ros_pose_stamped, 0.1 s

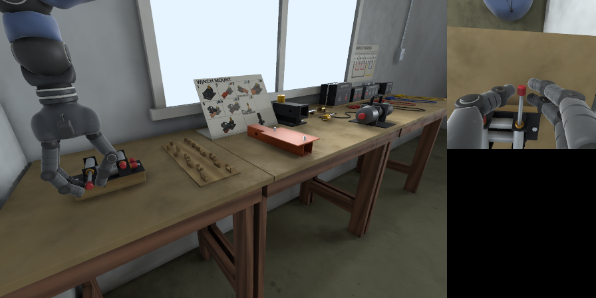R 659 317 86, 0 0 -100, -19 98 0, 21, tips 0 -23 176, 15 21 178, -15 21 178. Camera 177 155 311, 88 -30 -37, -34 -94 -5
pose: {position: {x: 0.6593, y: 0.3168, z: 0.0864}, orientation: {x: -0.096, y: 0.995, z: -0.002, w: 0.001}}
gripper: {position: 0.0213}
thumb: {thumb_x: 0.0000, thumb_y: -0.0228, thumb_z: 0.1762}
index: {index_x: 0.0152, index_y: 0.0209, index_z: 0.1778}
middle: {middle_x: -0.0152, middle_y: 0.0210, middle_z: 0.1780}

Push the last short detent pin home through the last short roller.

pose: {position: {x: 0.6275, y: 0.3082, z: 0.0864}, orientation: {x: -0.096, y: 0.995, z: -0.002, w: -0.001}}
gripper: {position: 0.0212}
thumb: {thumb_x: 0.0000, thumb_y: -0.0234, thumb_z: 0.1762}
middle: {middle_x: -0.0152, middle_y: 0.0212, middle_z: 0.1780}
